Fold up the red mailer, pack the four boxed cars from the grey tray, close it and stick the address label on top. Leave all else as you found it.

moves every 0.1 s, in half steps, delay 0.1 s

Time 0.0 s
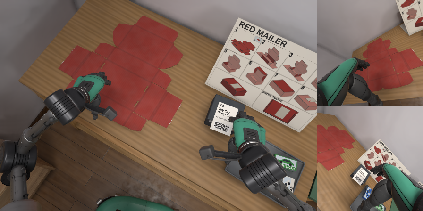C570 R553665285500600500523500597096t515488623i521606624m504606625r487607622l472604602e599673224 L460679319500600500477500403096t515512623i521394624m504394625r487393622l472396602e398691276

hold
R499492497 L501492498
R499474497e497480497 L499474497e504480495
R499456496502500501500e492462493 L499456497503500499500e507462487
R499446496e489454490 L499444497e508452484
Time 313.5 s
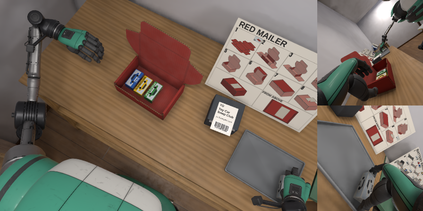C570 R620732255534594494534493594087t515494624i524595626m506597625r490540566l478539559e577658158 L444702368553581476426558532043t515482624i521424625m504423626r487423621l473421609e399698311

Rt500502501i500499500m500495500
R500500500t501498500i500497500m500499500
Rt500503501i499494501m500496500r500501498l501500499
Rt500514502i499490500m500492500r500500497l501500497
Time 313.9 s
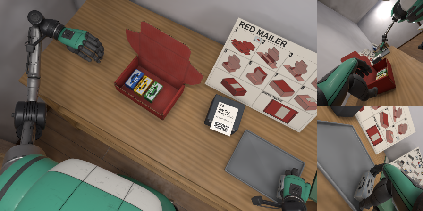C570 R620732255534594494534493594083t515495625i524592625m506593625r490540566l478539559e577658158 L444702368553581476426558532043t515482624i521424625m504423626r487423621l473421609e399698311

Rt500518502m500491500
Ri500491500r500500497
R500498500i500490500r500500497l500500498
R500486500t501514501l500500498
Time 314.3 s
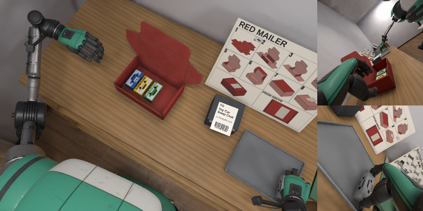C570 R620732255534594494534493594077t515499626i524591625m506591625r490540562l479539556e577658158 L444702368553581476426558532043t515482624i521424625m504423626r487423621l473421609e399698311

R500470500r500500497l500501498
R500442500
R494422504r500501497l500501498e487498483
R470416523
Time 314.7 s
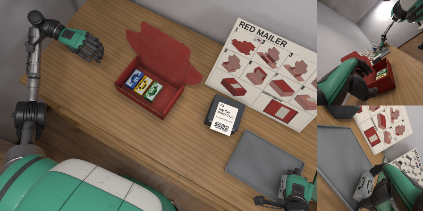C570 R620724256534594494534493594077t515498625i524590625m506590625r491540559l479540554e575658156 L444702368553581476426558532043t515482624i521424625m504423626r487423621l473421609e399698311

R446422544
R433428561r499501499l500501498
R431432567
R426446569498502499500
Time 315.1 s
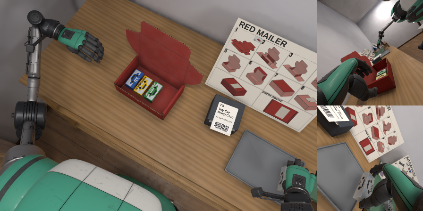C570 R609708265534594494534493594077t515498625i524590625m506590625r490541557l478541552e579659161 L444702368553581476426558532043t515482624i521424625m504423626r487423621l473421609e399698311

R417462570r500501499
R414480573500504500500
R414490573499506502500
R413494571497508501500
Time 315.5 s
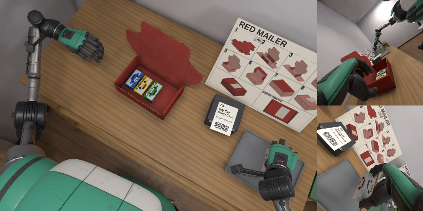C570 R593701279534594493536493593077t515498625i524590625m506590625r490542556l478542551e589661179 L444702368553581476426558532043t515482624i521424625m504423626r487423621l473421609e399698311

R410496568497508501500e528510625
R409498569497506501500e517506629
R412500573497506501500
R414502575497506501500
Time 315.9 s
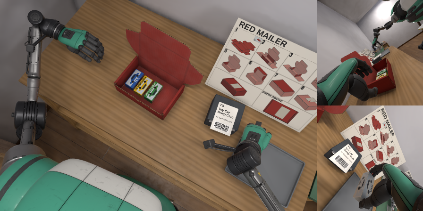C570 R575701293533594490541496591077t515498625i524590625m506590625r490542556l478542551e593663205 L444702368553581476426558532043t515482624i521424625m504423626r487423621l473421609e399698311

R413502577500506500500
R410502574500506500500e469502629
R409502569497506501500e458498623
R410502568497506501500e448500615
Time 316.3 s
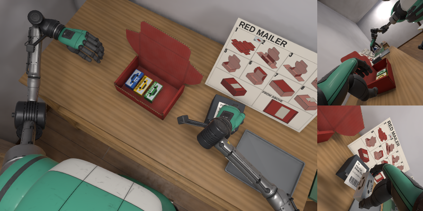C570 R558702308532594487546497589077t515498625i524590625m506590625r490542556l478542551e587664232 L444702368553581476426558532043t515482624i521424625m504423626r487423621l473421609e399698311

R412504566499506502500e441504604
R411506566503506503500e436504596
R406504566505506504500e430504588
R403506563507506505500e427504580
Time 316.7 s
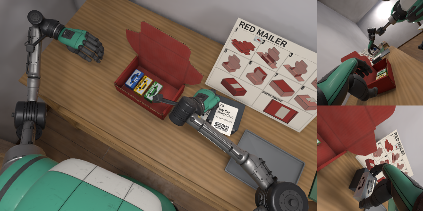C570 R539703322529594485550498587077t515498625i524590625m506590625r490542556l478542551e574665252 L444702368553581476426558532043t515482624i521424625m504423626r487423621l473421609e399698311

R404508559509506505500e424506569
R408514556509506505500e423508562
R411518557508506503500e418508556
R420542552503504497500e414516550
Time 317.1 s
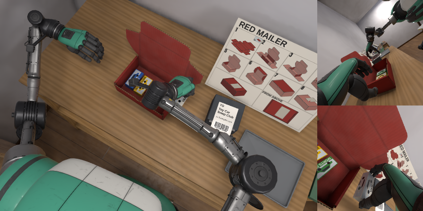C570 R520705334526596488554496584077t515498625i524590625m506590625r490542556l478542551e558666266 L444702368553581476426558532043t515482624i521424625m504423626r487423621l473421609e399698311

R433566544499502491500e416522540
R462582529498500489500
R487584519499500491500
R502578507499500496500
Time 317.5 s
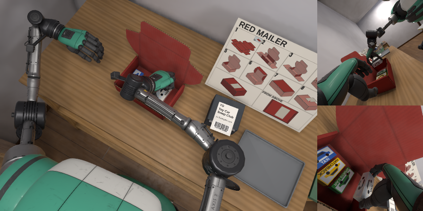C570 R509718343531594486555494583077t515498625i524590625m506590625r490542556l478542551e544671272 L444702368554581476426558532043t515482624i521424625m504423626r487423621l473421609e399698311

R504564501
R503546499
R499532497t500511501i499493500m500495499r500501500
R499514497t500504501i500498500m500498500r500501500
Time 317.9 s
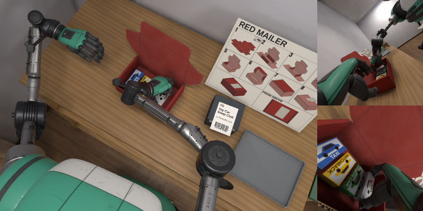C570 R509730343532594486555493583077t515498625i524590625m506590625r490542556l478542551e543676271 L444702368553581476426558532043t515482624i521424625m504423626r487423621l473421609e399698311

Rt500499500i500501500m500501500r500499500
Rt500499500i500502500m500502500r500499500
Rt500499500i500502500m500502500
R500500500t500498500i500502500m500502500
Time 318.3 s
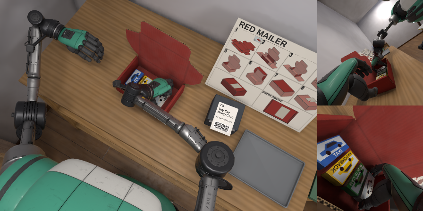C570 R509731343532594486555493583082t515496625i524592625m506592625r490542556l478542551e543677271 L444702368553581476426558532043t515482624i521424625m504423626r487423621l473421609e399698311

Rt500495499i500506500m500506500r500500501l500499501
Rt500495499i500509500m500508500r500498503
Ri500507500m500507500r500499506l501498505
Rt500499500l501499504
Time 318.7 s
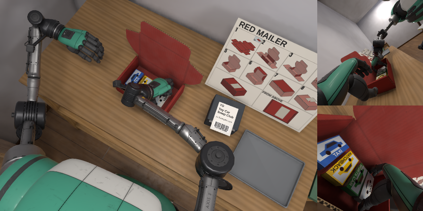C570 R509731343532594486555493583095t515490624i524601625m506600625r490540559l478540553e543677271 L444702368554581476426558532043t515482624i521424625m504423626r487423621l473421609e399698311

R500494500t500501500r500500503l501498504
R500476500t500502501r500500502l500499503
R501452498r500500502e507472505
R503426492r500500502l500500502
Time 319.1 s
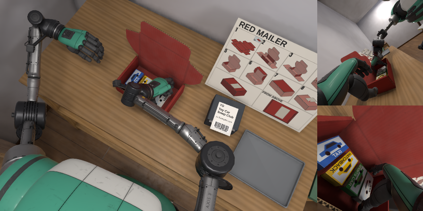C570 R509729343532594487555493583095t515491624i524601625m506601625r490540563l479539557e544674271 L444702368554581476426558532043t515482624i521424625m504423626r487423621l473421609e399698311

R507410486t500503500i500496500m500498500r500500503l500500502
R514412478506494502500t500505500i500494500m500495500
R522426469511486504500t500505500i500495500
R525452465517480506500t500505500i500495500m500495500
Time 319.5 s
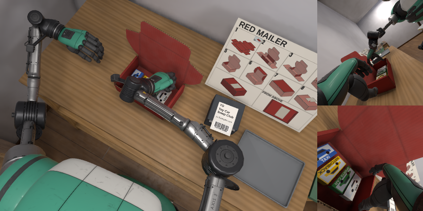C570 R511712340532594490553491585086t515496624i524596625m506598625r490540566l478539559e552668269 L444702368554581476426559532043t515482624i521424625m504423626r487423621l473421609e399698311

R526472463519476507500t500505500i500495500m500495500e580490454
R527486461519474507500t500505500i500495500m500495500e581494446
R529486461521474507500t500504500i500495500m500495500
R531486462521476507500t500504500i500495500m500495500
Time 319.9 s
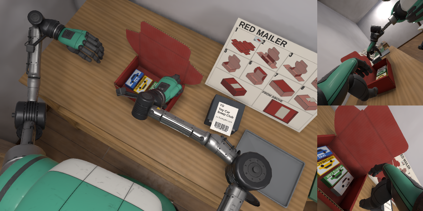C570 R516706333528596508538481591074t515502624i524590625m506592625r490540566l478539560e568667258 L444702368554581476426559532043t515482624i521424625m504423626r487423621l473421609e399698311

R532488463520476509500t500505500i500495500m500495500
R531488462520474509500i500495500m500495500
R527486461521474507500t500504500i500495500m500495500
R522488468517480506500t500504500i500495500m500495500
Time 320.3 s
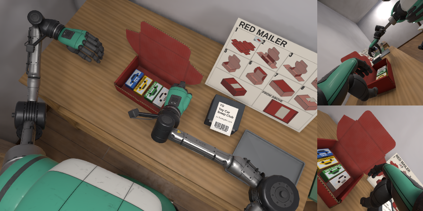C570 R522704326519594527523469592063t515507624i524584625m506586625r490540566l478539560e581668242 L444702368554581476426559532043t515482624i521424625m504423626r487423621l473421609e399698311

R518490474513484505500t500504500i500495500m500495500
R511494487t500504500i500495500m500495500
Rt500504500i500495500m500495500
Rt500504500i500495500m500495500
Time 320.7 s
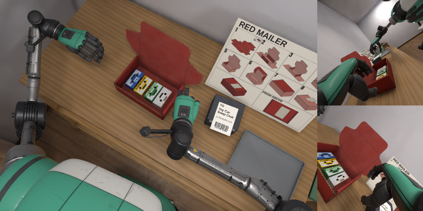C570 R525702322514592536515462591052t515511624i524578625m506580626r490540566l478539560e586669234 L444702368554581476426559532043t515482624i521424625m504423626r487423621l473421609e399698311

Rt500504500i500495500m500495500
Rt500504500i500495500m500495500
Rt500504500i500495500m500495500
Rt500505500i500495500m500495500
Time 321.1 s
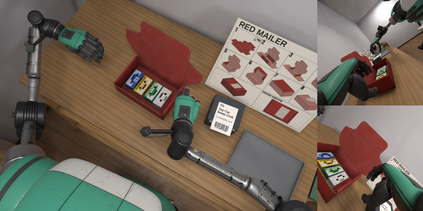C570 R525702322514592536515462591041t515516624i524571625m506573625r490540566l478539560e586669234 L444702368553581476426558532043t515482624i521424625m504423626r487423621l473421609e399698311

R498498499t500505500i500495500m500495500
Rt500505500i500495500m500495500
Rt500505500i500495500m500495500
Rt500505500i500495500m500495500
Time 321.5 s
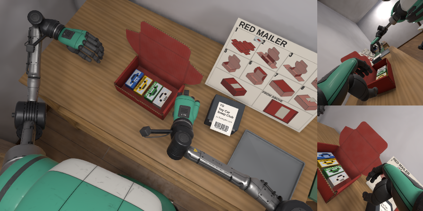C570 R525702322514592536515463591028t515523625i524564625m506566626r490540566l478539560e586669234 L444702368553581476426558532043t515482624i521424625m504423626r487423621l473421609e399698311

Rt500505500i500495500m500495500
Rt500505500i500495500m500494500
Rt500505500i500495500m500494500
Rt500505500i500496500m500494500
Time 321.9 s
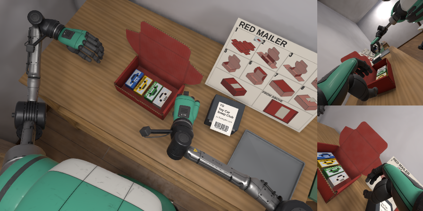C570 R525702322514592536515463591017t515528625i524559625m506560626r490540566l478539560e586669234 L444702368553581476426558532043t515482624i521424625m504423626r487423621l473421609e399698311

Rt499505500
Rt499505500
Rt500506500
R503500499t500503499i500499499m500499499
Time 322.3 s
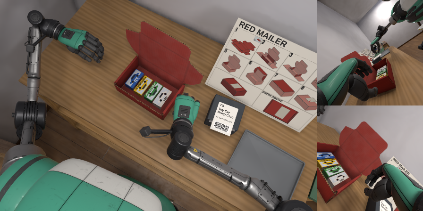C570 R525702322514592536515463591007t515534625i524556625m506556626r490540566l478539560e586669234 L444702368553581476426558532043t515482624i521424625m504423626r487423621l473421609e399698311

Rt500503500i499500500m500501500 L503498499 B500502500
R505500498i500501500m500501500 L505498498 B499504499
R507498498500498500500i500501500m500501500 L508500496 B499505499
R510498497 L508500494 B499506498
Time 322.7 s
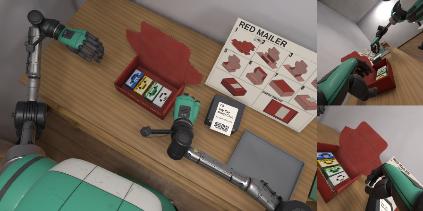C570 R525702322514592535516463591004t515537625i524556625m506556625r490540566l478539560e585669233 L444702368553581476426558533043t515482624i521424625m504423626r487423621l473421609e398699312

R514498497 L511498493500498500500 B499508498
R516500497e508492484 L513500494 B498510497
R516500497 L513500494 B498511497
R517498495500498500500 L514500490 B498512497
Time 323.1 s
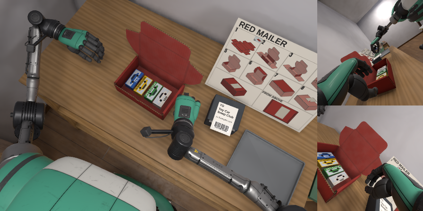C570 R525702322514592536516462591004t515538625i524556625m506556625r490540566l478539560e583668230 L444702368553581476426558532043t515482624i521424625m504423626r487423621l473421609e395700312

R519500494 L519500490500498500500 B498514497
R524500494 L520500490 B498515496
R524500494500498500500 L520498490 B498515496
R524498494 L520500490500498500500 B498516496
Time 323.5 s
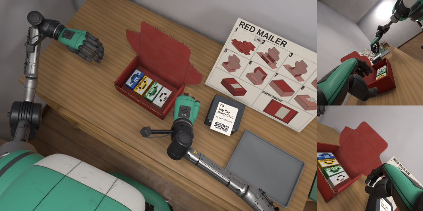C570 R525702322514592536516463591004t515538625i524556625m506556625r490540566l478539560e579667225 L444702368553581476426558532043t515482624i521424625m504423626r487423621l473421609e391703313

R525498494500498500500 L523500489 B497517496
R525500494 L523500489501498498500 B497517495
R525500494500498500500 L521498488 B497517495
R528498493 L524498487500498500500 B498518495
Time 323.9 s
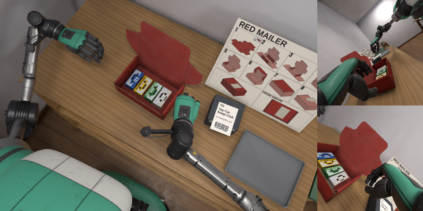C570 R525702322514593535515463592004t515538625i524556625m506556625r490540566l478539560e574667220 L444702368554581477426559533043t515482624i521424625m504423626r487423621l473421609e387705314

R528498493500498500500 L524500487 B497518496
R525500494 L523500489500498500500 B497518496
R525500494500498500500 L524498487 B497517495
R526498492 L524498487500498500500 B498517495
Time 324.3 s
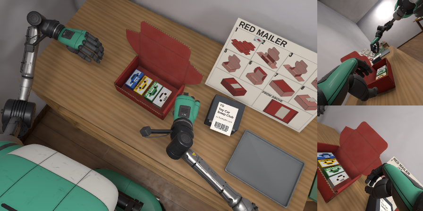C570 R524702322514593535515463592004t515538625i524556625m506556625r490540566l478539560e568667215 L444702368553581477426558533043t515482624i521424625m504423626r487423621l473421609e383707316

R528500493500498500500 L523500489498498499500 B498516496
R524500494 L520500490 B498516496
R521500495500498500500 L518500492501498498500 B497515496
R521498495 L519498490 B497514496
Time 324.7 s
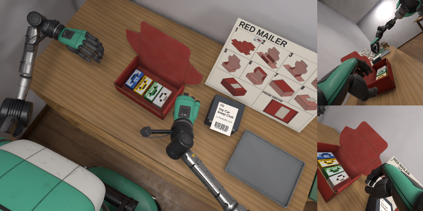C570 R525702322513593535515463592004t515538625i524556625m506556625r490540566l478539560e562666211 L444702368553581476426559533043t515482624i521424625m504423626r487423621l473421609e379709318

R519498494 L516498491500498500500 B498512497
R518498496 L516500491 B499511497
R518502498500498500500 L515502495500498500500 B499510497
R513500498 L513500494 B499509498
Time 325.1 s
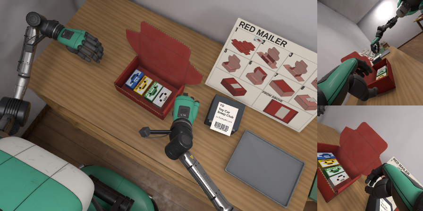C570 R525702322514592535516463591004t515538625i524556625m506556625r490540566l478539560e558666208 L444702368554581476426559532043t515482624i521424625m504423626r487423621l473421609e376710319

R510498497 L508498494 B499508498
R508498496 L506498496 B499506499
R507500498 L505500498 B499504499
L505498498
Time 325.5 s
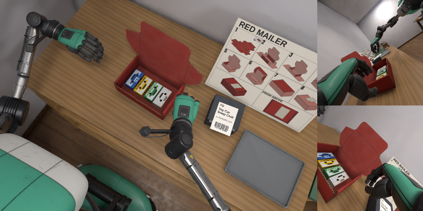C570 R524702322514592536515463591004t515538625i524556625m506556625r490540566l478539560e555666207 L443702368554581477426559532043t515482624i521424625m504423626r487423621l473421609e374711320

R503500499
hold
hold
hold
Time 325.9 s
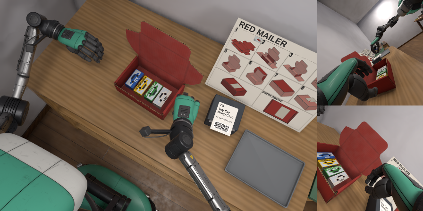C570 R524702322514592536515463591004t515538625i524556625m506556625r490540566l478539560e555666207 L444702368554581476426559533044t515482624i521424625m504423626r487423621l473421609e375711320

Lt500501500
Lt500505501i501494501m500498500r500503499
Lt500514502i501484502m500489501r501517492l501510499
Lt500523500i502479501m501479501r502532474l504527489
Lt500524498i502481499m502475500r502532456l506537469
Li502487497m502481498r502518456l504527457
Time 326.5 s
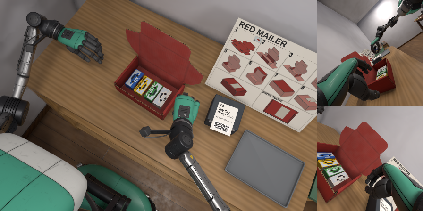C570 R524702322514592536515463591004t515538625i524556625m506556625r490540566l478539560e555666207 L444702368554581476426559532087t515505625i523402626m505403627r489456595l477450597e375711320

Li501492498l502511464
Ll500502484
Lm500499500r500499497l501500497
Lr500500498l501500498
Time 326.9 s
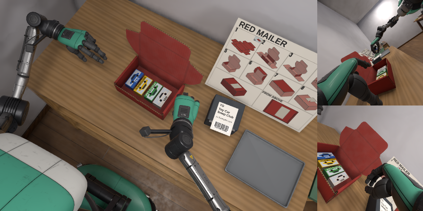C570 R524702322514592536515463591004t515538625i524556625m506556625r490540566l478539560e555666207 L444702368554581476426559532096t515512623i524396625m506393625r490460567l478462563e375711320

hold
hold
Ll500500498
Ll500500499
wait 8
Re501508498
Re498526499
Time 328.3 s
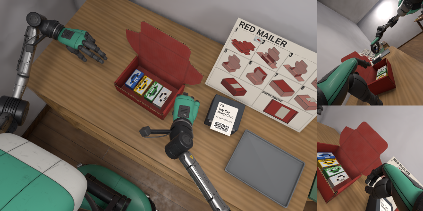C570 R524702322514592536515462591004t515538625i524556625m506556625r490540566l478539560e555666207 L444702368554581476426559532096t515512623i524395625m506393625r490460566l479461560e375711320

Re496540499
Re494544500
Re494544500
Re491546501
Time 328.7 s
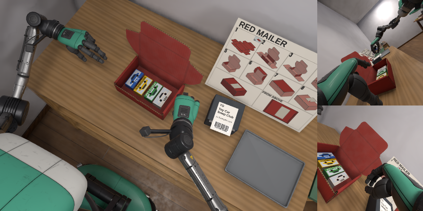C570 R524702322514592536515463591004t515538625i524556625m506556625r490540566l478539560e554674207 L444702368554581477426559533096t515512623i524395625m506393625r490460566l479461560e375711320

Re489550502
Re486554503
Re483558507
Re478564507
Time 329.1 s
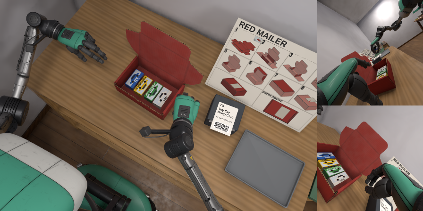C570 R524702322513593535515463592004t515538625i524556625m506556625r490540566l478539560e551685207 L444702368554581476426559532096t515512623i524395625m506393625r490460566l479461560e375711320

Re473568510
Re466572513
Re458576517
Re450578520
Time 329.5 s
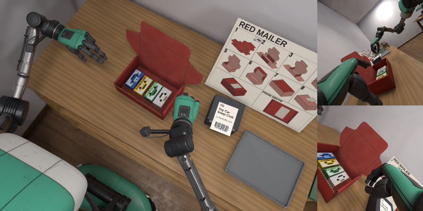C570 R524702322513592536515463591004t515538625i524556625m506556625r490540566l478539560e545699210 L444702368554581477426559533096t515512623i524395625m506393625r490460566l479461560e375711320

Re444580525
Re436578530
Re428574534
Re423566536
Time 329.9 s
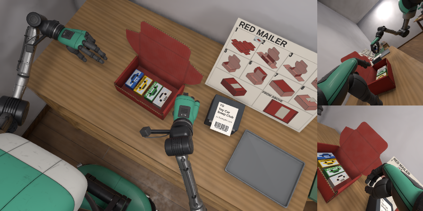C570 R524702322513592536515463591004t515538625i524556625m506556625r490540566l478539560e532715215 L444702368554581476426559532096t515512623i524395625m506393625r490460566l479461560e375711320

Re444544527
hold
hold
hold
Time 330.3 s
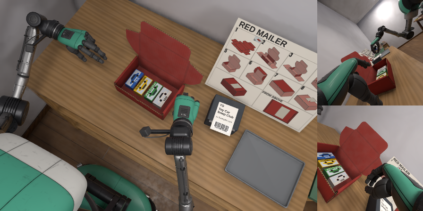C570 R524702322514592536515463591004t515538625i524556625m506556625r490540566l478539560e525720219 L444702368554581476426559533096t515512623i524395625m506393625r490460566l479461560e375711320

hold
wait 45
R508498503506496500500 L515516493498502495500t500490501i500506500m500506500
R519498507515490501500 L535534485495506490500t500485501i500512500m500512500
R531502509522482504500 L557554476491510484500t500485501i500512500m500512500
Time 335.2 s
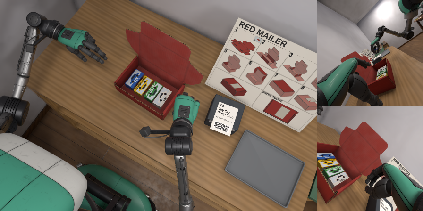C570 R525701323513591538514460591004t515538625i524556625m506556625r490540566l478539560e525721216 L446704367555579475427561533093t515506624i524400625m506397625r490460566l479461560e376712319

R541504510528476506500 L569564474490512481500t500488500i500512500m500512500
R543504509530474504500 L559570477492510482500t500487500i500513500m500512500
R543502511532476505500 L542566483496508488500t500487500i500513500m500512500
R543502511532476505500 L520558492t500494500i500505500m500512500
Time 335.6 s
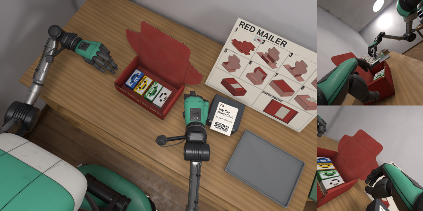C570 R533702326501581558499442581004t515538625i524556625m506556625r490540566l478539560e525720207 L459718361562570465438571534055t515487624i524419625m506415625r490460566l479461560e384717315

R545502512532476505500 L505548498t500497500i500505500m500505500
R545502512530476506500 L500534500t500498500m500505500
R543502516530476506500 L500522500500500500500t500497500m500501500
R547502523532476505500 L501518498t500495500i500504500m500505500r500499499l500500498
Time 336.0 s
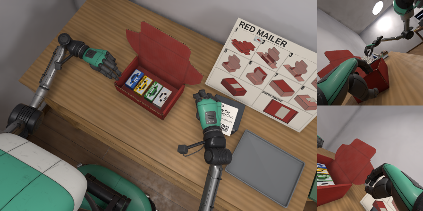C570 R541702328489569571490428569004t515538625i524556625m506556625r490540566l478539560e527719205 L459724361563569465440572534049t515484624i524421625m506419625r490460566l479461560e385717314

R550504539530478504500 L503516499r500499498
R551504565520486503500 Lr500499498
R546502586 Lt500498499r500500498l501499499
R509500593 L503514499501500504500l501499499
